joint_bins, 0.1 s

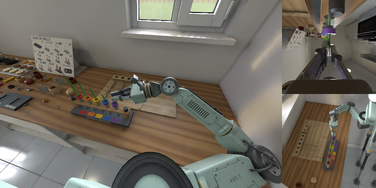R joints 68 78 -72 138 134 -50 141, 503 214 171, -17 93 -33, -98 -18 0, 7. Torso joints 619. Base. Camera 235 20 501, 68 18 -71, 25 -97 0

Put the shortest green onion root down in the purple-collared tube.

128 127 127 127 128 127 127 13 128 128 128 128
